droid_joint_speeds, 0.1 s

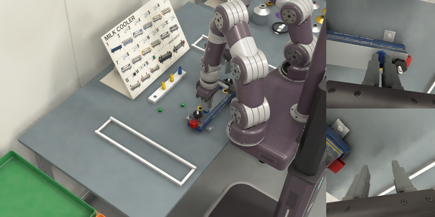R joints 2 21 33 112 1 14 116, 368 -202 64, 0 0 -100, 88 -48 0, 45. L joints -28 15 24 130 -1 11 29, 287 70 96, 0 0 -100, 0 100 0, 12. Torso joints 752. Base. Camera -336 1187 1445, 41 -55 -73, -80 -60 0

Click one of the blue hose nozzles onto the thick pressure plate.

[-0.38, 0.19, -0.16, -0.34, -0.04, 0.31, -1.05, 0.71, 0.00, -0.06, -0.03, 0.03, 0.00, 0.06, 0.00, 0.77, 0.001, 0.000, 0.000, 0.00]
